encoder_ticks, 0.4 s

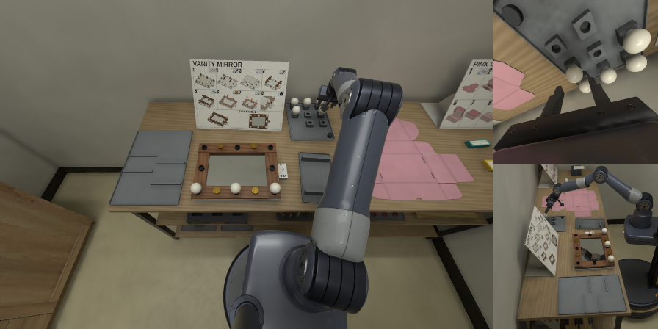R joints 5 66 43 0 43 0, 791 -58 900, 46 -4 -89, 9 100 0, 50. Torso joints 504. Base. Camera 10 167 1515, 52 10 -85, 20 -98 0
2100,2796,2537,2049,2542,2053,50,504,0,0,2048

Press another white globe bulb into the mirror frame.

2101,2816,2540,2051,2514,2047,50,504,0,0,2048
